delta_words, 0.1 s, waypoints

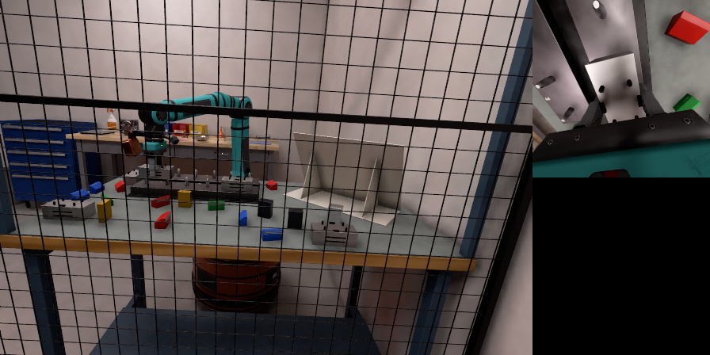R -419 261 993, -1 100 1, 0 1 -100, 56. Base. Camera 346, 1 25 97, 100 -6 0

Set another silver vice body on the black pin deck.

R down 27 away 1 tipnear 1 close 10 B500500500
